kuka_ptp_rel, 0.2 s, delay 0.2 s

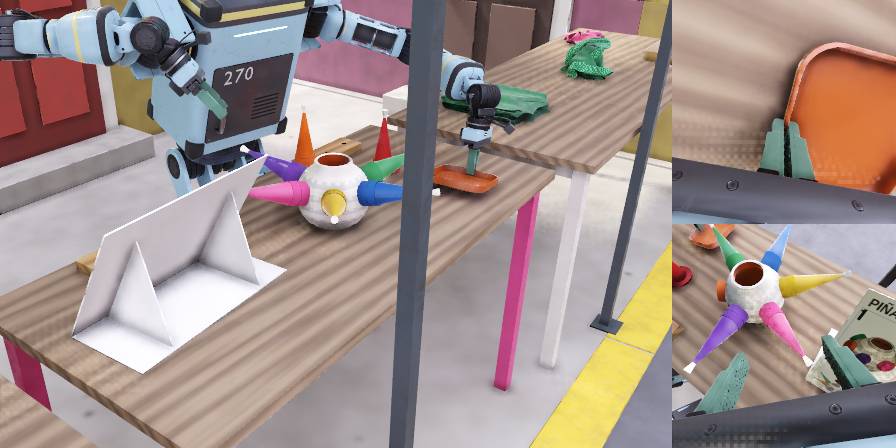R joints 59 102 -27 142 -74 50 -11, 357 -281 317, 45 47 -76, 81 -58 12, 80. L joints 79 55 -72 72 -95 74 27, 537 423 26, 4 -16 -99, 24 -96 17, 3. Torso joints 463. Base. Camera 1599 -1102 797, -65 61 -46, 68 73 0

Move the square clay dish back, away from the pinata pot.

R: PTP_REL {A1 -0.08, A2 -0.19, A3 0.17, A4 -0.02, A5 -0.14, A6 0.17, A7 0.17}
L: PTP_REL {A1 -0.17, A2 -0.41, A3 0.03, A4 -1.22, A5 0.18, A6 -0.20, A7 -1.33}
L: GRIP(0.0)
